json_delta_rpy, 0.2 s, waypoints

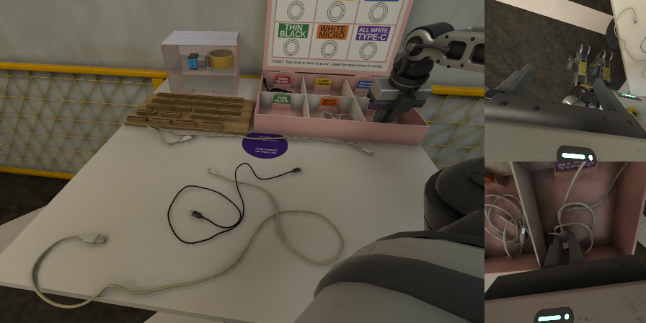R 268 -653 32, 12 -13 -99, -66 -75 2, 13. L 234 330 411, 0 0 -100, 0 -100 0, 110. Base. Head -40 42. Camera 104 -54 363, 57 -48 -67, -64 -77 0

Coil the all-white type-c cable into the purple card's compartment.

{"right": {"position": {"x": -7.9, "y": -1.8, "z": 5.5}, "rotation": {"roll": -0.3, "pitch": 3.0, "yaw": 17.1}, "grip": 0.06}, "left": {"position": {"x": -0.1, "y": 0.1, "z": -0.2}}}
